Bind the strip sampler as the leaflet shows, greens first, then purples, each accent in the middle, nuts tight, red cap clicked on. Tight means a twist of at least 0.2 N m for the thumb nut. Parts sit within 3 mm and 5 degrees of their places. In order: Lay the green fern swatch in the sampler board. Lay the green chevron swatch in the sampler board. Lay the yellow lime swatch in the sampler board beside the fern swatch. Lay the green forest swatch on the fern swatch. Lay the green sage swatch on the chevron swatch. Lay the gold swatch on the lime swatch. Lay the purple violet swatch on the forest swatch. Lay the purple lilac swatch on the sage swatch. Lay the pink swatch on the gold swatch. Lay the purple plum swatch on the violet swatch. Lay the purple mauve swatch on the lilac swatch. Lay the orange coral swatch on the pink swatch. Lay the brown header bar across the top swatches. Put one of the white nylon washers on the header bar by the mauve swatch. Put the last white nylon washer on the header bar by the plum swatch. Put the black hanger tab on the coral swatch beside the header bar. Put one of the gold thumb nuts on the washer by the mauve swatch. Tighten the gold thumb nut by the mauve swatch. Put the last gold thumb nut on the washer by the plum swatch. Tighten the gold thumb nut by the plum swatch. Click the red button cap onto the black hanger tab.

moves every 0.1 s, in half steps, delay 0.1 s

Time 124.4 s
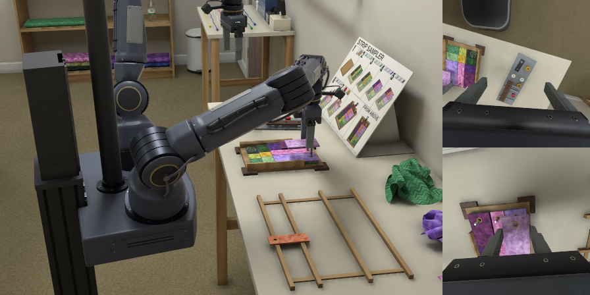C526 R562681623500600500510500401050e537611549 L509630689500600500471500596110e437565659

hold
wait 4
R500498496
hold
hold
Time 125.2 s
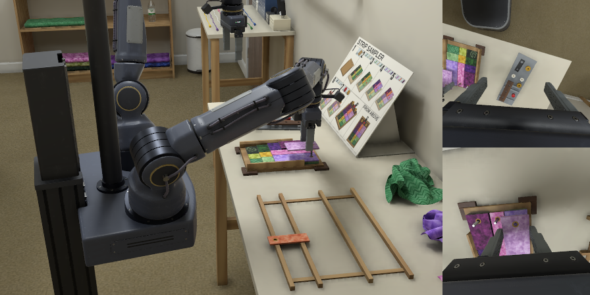C526 R562682623500600500511500401050e538611549 L509630689500600500471500596110e437565659

R498498498
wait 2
R498500498
R498504496
R500508496
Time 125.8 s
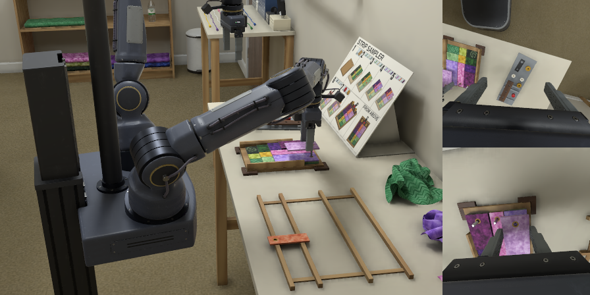C526 R562682623500600500511500401050e538611549 L509630689500600500471500596110e437565659

R500512498
R500522498
R498530498
R498532498
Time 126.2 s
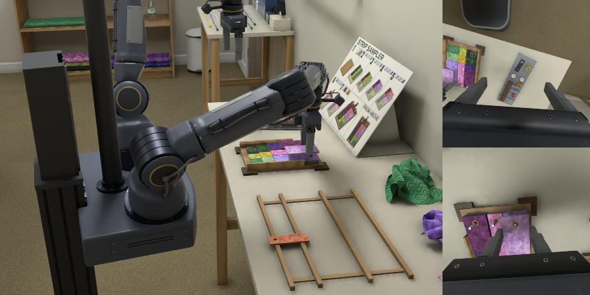C526 R562687623500600500511500401050e538613549 L509630689500600500471500596110e437565659

R498524498500500500514
R498514498500500500506
R498504498
hold
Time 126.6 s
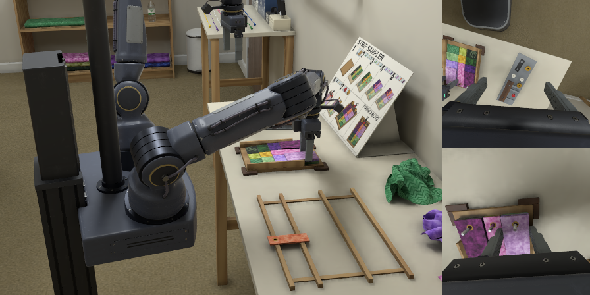C526 R562690623500600500511500401057e539614550 L509630689500600500471500596110e437565659

hold
R500498498
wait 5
R498482498
R498464498
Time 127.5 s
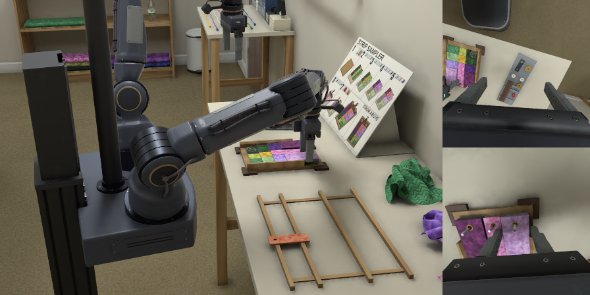C526 R562688623500600500511500401056e539614550 L509630689500600500471500596110e437565659

R497440494500504498500
R494428482500514500485e488466481
R485442447500544500500e487456447
R475466408500578500500e481446413
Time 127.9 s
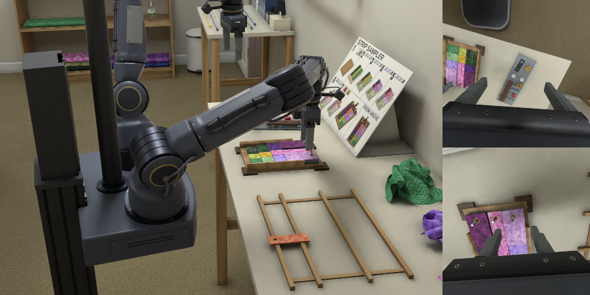C526 R561677619500600500498500400056e536607545 L509630689500600500471500596110e437565659

R468490381500600500500e472438396
R463500375500606500500e462438397
R463506373500610502500
R464508375500610502500
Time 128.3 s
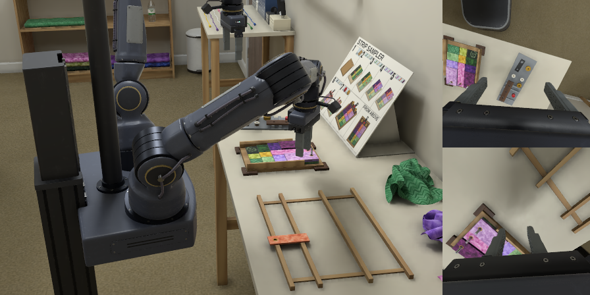C526 R554676594501600500431501427041e529593524 L509630689500600500471500596110e437565659

R466508377500606502500
R464506375500608500500
R464506375500608500500
R464506379500606502500
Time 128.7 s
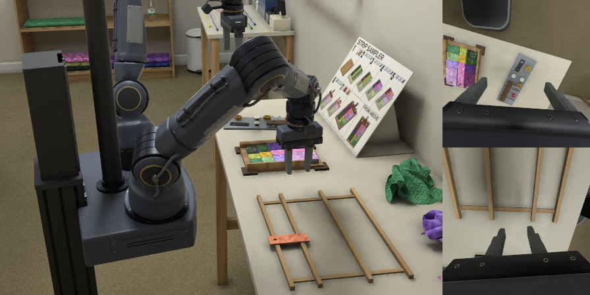C526 R547678570501600500400501494041e513581510 L509630689500600500471500596110e437565659

R466506375500608502500
R466506379500608502500
R464506379500608500500
R464506381498604500500
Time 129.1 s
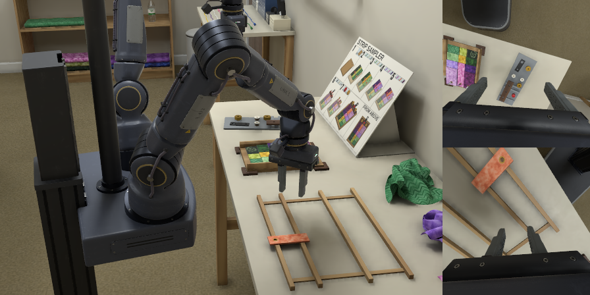C526 R539680541501600500431500573041e494572503 L509630689500600500471500596110e437565659

R467504387498596502500
R472506402500584502500
R478518422500568500500
R482528443500550500500
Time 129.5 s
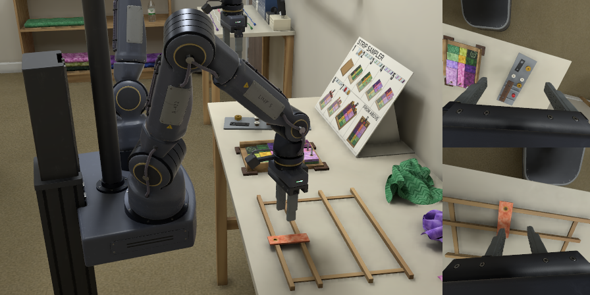C526 R535682524500600501476500597041e482568502 L509630689500600500471500596110e437565659

R489530471498526500500
R495526488498510500500
R498516498
hold
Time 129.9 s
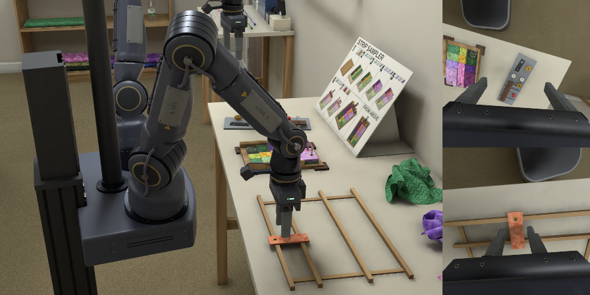C526 R534687520500600500488500599041e485570501 L509630689500600500471500596110e437565659

hold
hold
R498512498
R498526498e521514488
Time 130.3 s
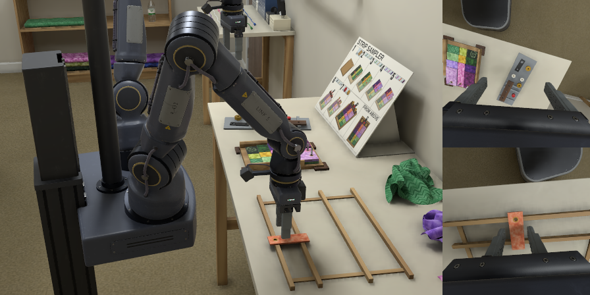C526 R534688520500600500488500599041e486570501 L509630689500600500471500596110e437565659

R498532498
R498524500
R498514500
R498504500
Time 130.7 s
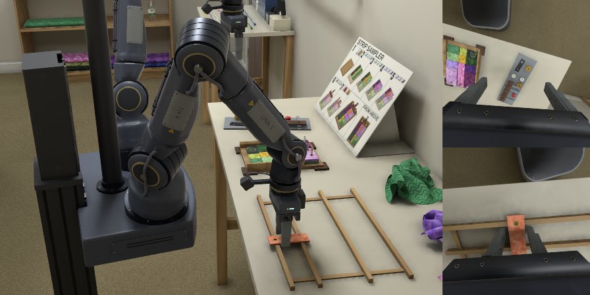C526 R534693520500600500488500599041e490572499 L509630689500600500471500596110e437565659

hold
R498498500500500500485
hold
hold
hold
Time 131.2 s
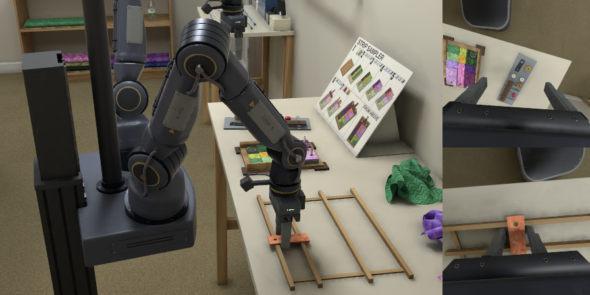C526 R534693520500600500488500599033e490572499 L509630689500600500471500596110e437565659

hold
hold
R498496500
R498488500
R498476500
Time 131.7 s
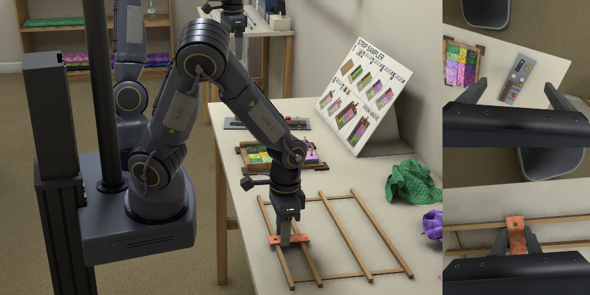C526 R533692520500600500488500599031e489572500 L509630689500600500471500596110e437565659

R498460498
R498450498
R498450500
R500456500
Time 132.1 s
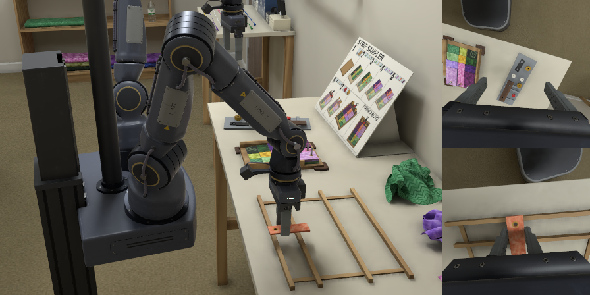C526 R533682520500600500488500599031e482569502 L509630689500600500471500596110e437565659

R500464500
R498476498
R498488500
hold
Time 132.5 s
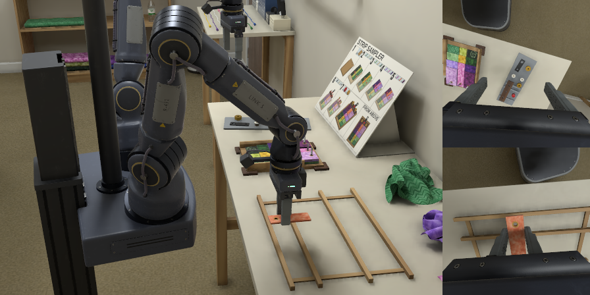C526 R533678520500600500488500599031e478567503 L509630689500600500471500596110e437565659

hold
R498498498
hold
R498498502
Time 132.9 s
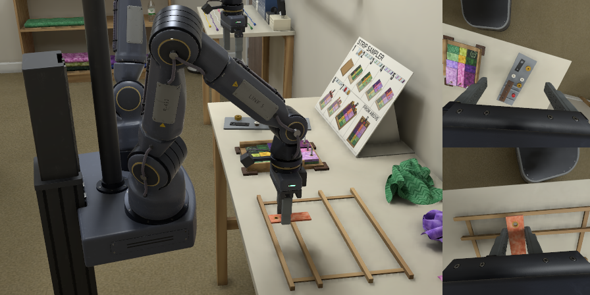C526 R533678520500600500488500599031e478567503 L509630689500600500471500596110e437565659

R501500514500490500500
R507500531500474500500
R513498555500454500500
R517498575500440500500
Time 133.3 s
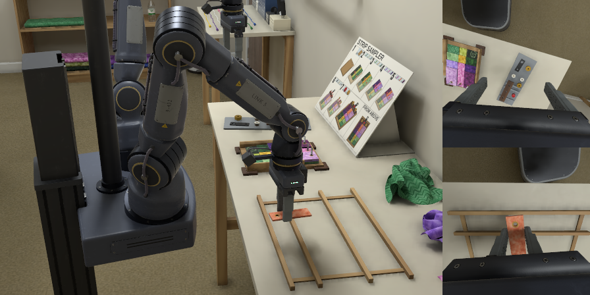C526 R536678528500600500466500594031e481568503 L509630689500600500471500596110e437565659

R522498598502422500500
R523498610502412500500
R526498622502404498500e587534509
R526498622500404498500
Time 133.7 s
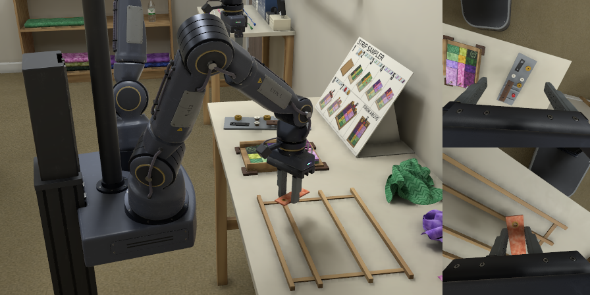C526 R541678551500600500417500556031e495573504 L509630689500600500471500596110e437565659

R528498620500404500500
R528498622500402500500
R528498624502402500500
R526498620502404500500
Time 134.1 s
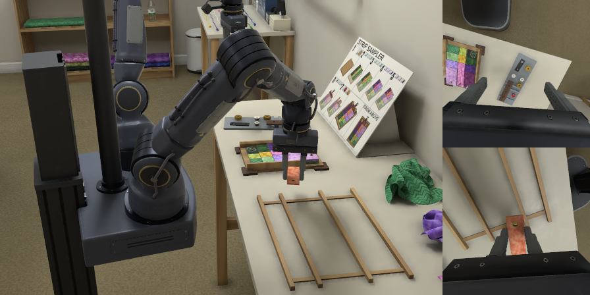C526 R547678577500600500401500489031e515582512 L509630689500600500471500596110e437565659

R528498622502402500500
R528498620500406498500e572562575
R528498620502404498500
R528498620502404498500
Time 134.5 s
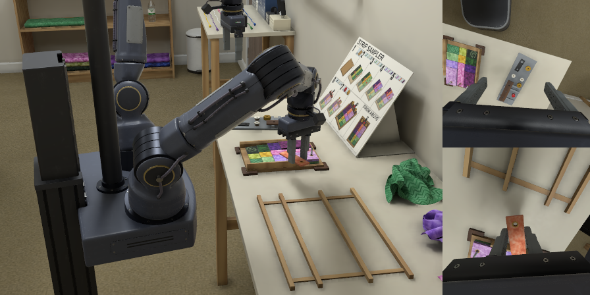C526 R553678601499600500430500429031e530595527 L509630689500600500471500596110e437565659

R528498618502406500500
R526498618500406498500
R525498608500412498500
R521498590502426498500
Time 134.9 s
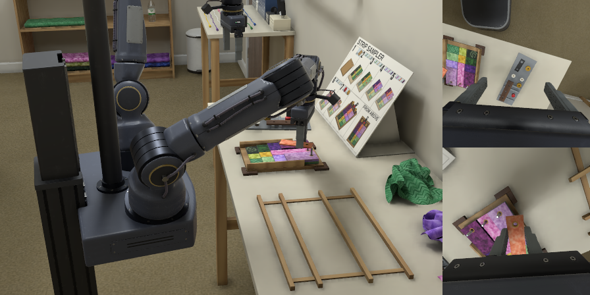C526 R559678625500600499486499401031e536606548 L509630689500600500471500596110e437565659

R517508569502442500500
R511518547502460498500
R506524523502478498500e505530526
R501522506
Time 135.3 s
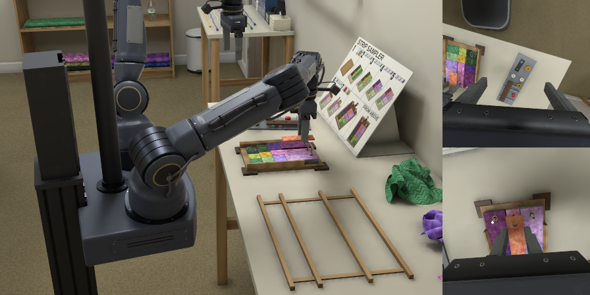C526 R561681634500600500511500401031e536614559 L509630689500600500471500596110e437565659

R500512496
R498504496
hold
hold
R500502498500502500500
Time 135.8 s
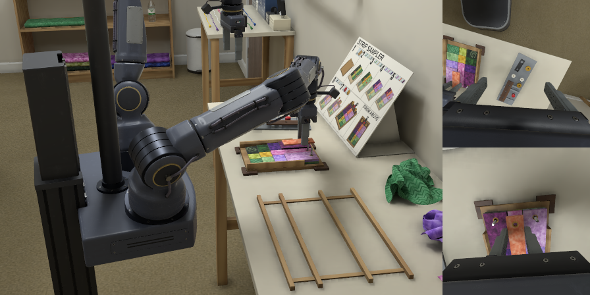C526 R561683633500600500511500401031e537615559 L509630689500600500471500596110e437565659

R500504498500504500500
R500508500
R500512498
R500516498
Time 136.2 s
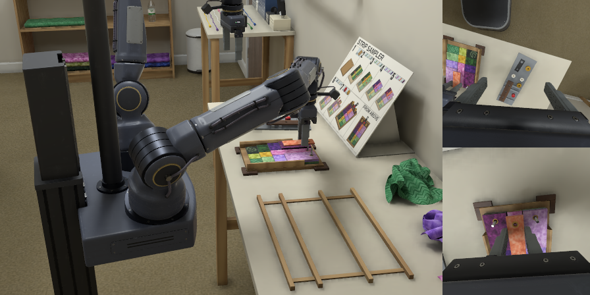C526 R561684634500600500509500400031e537615559 L509630689500600500471500596110e437565659

R500518496
R500518498
R500514498500500500514
R500508498500500500506
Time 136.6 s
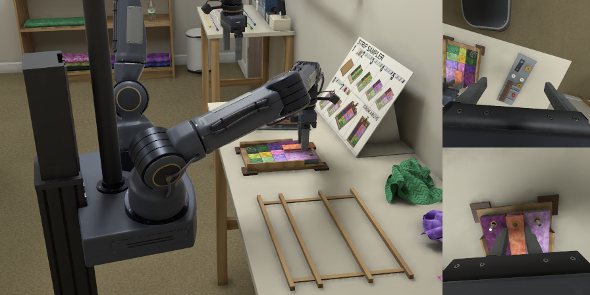C526 R561688633500600500509500400031e537617559 L509630689500600500471500596110e437565659

hold
hold
R498498498
hold
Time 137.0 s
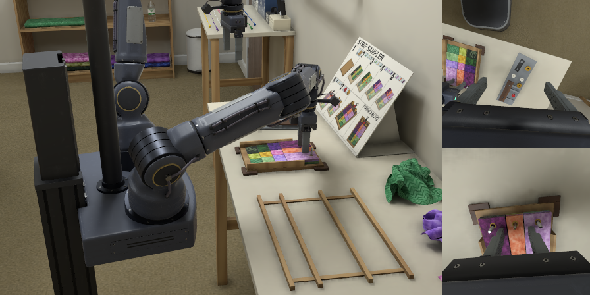C526 R561689633500600500509500400037e537617559 L509630689500600500471500596110e437565659

hold
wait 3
R498482498 L508510497500502500460
R498462498 L520524498500504500460
R499436494 L538542500500508500460
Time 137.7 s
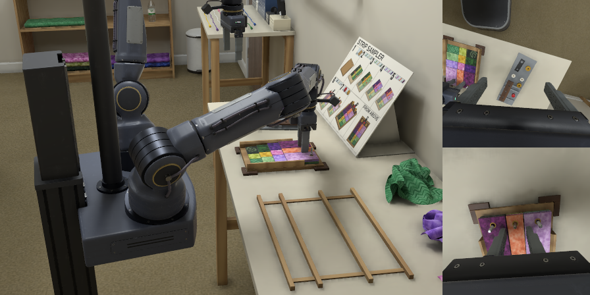C526 R561687633500600500509500400037e537616559 L510632689500600500472500596110e439565659

R503424486500502500500 L550556501500512500500
R510422461500508500500e497466468 L568574501500516500460
R516432434500514500500 L578586500502518498460
R522448413500518500500 L584592500502520498465
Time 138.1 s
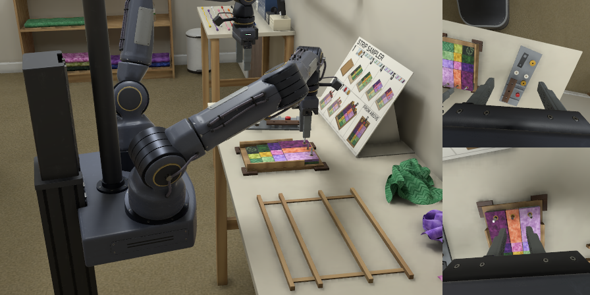C526 R562673629500600500506500400037e536608553 L522644690499600499481501598069e454568661

R521456403500520500500 L586596499502520498500
R520466402500520502500 L587596501500520498500
R518470400500522502500 L585596502500518498500
R514474398500522500500e488476419 L579588502500518498500
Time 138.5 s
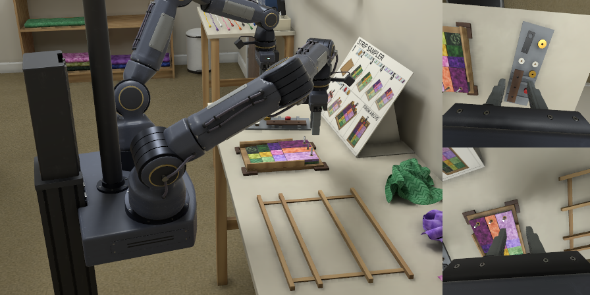C526 R567664607500600501490501401037e534601536 L542667691499600499496500600041e474579665

R512476396498522500500e482478419 L568578501502516498500
R510480397498520500500e476478424 L548566501502510498500
R506482399500522500500e471478427 L528556499502506498500
R504486395500522500500 L514544501
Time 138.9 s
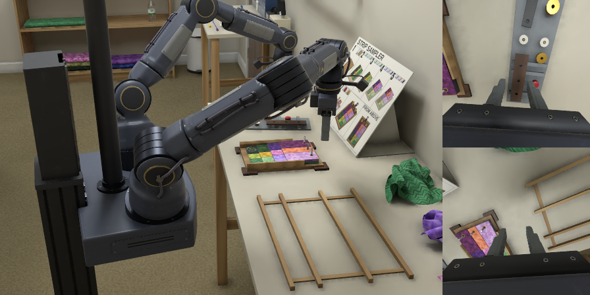C526 R570660586501600500475500403037e529595519 L553682691500600500504500600041e486589666

R502488397500522500500 L504530500500502500500
R501492409500520502500 L500514500
R499494426498516500500
R499498446498512500500
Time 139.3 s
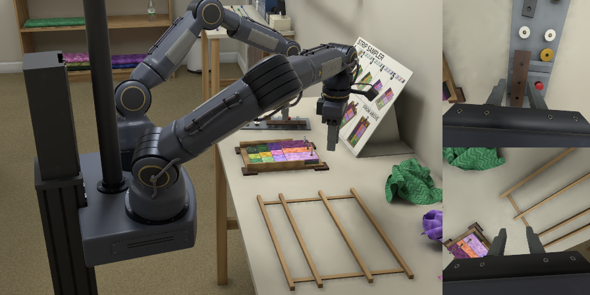C526 R570658569500600501462501407037e521591507 L554686691500600500505500600041e488592667

R497498466500508500500
R498500482
hold
R498498498
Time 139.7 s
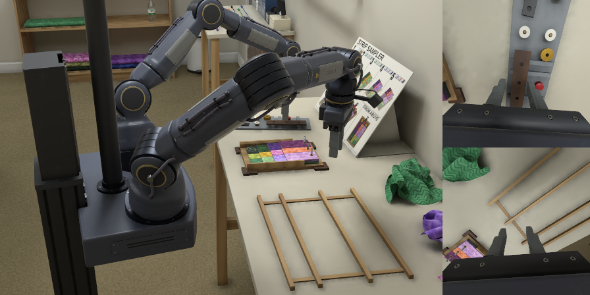C526 R570658563500600500458500409037e519590504 L554686691500600500505500600041e488592667

hold
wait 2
R498498502
hold
hold
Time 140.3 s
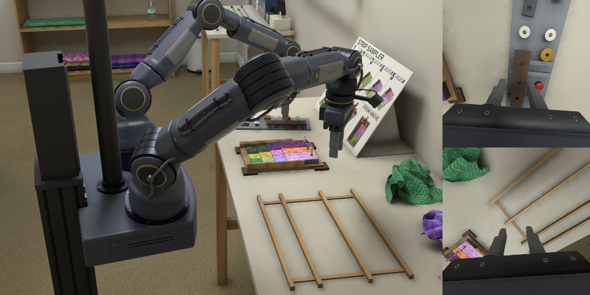C526 R570658563500600500458500409037e519590504 L554686691500600500505500600041e488592667

hold
L500504504
L505514508500502498500
L507522507
L505524506500502500500
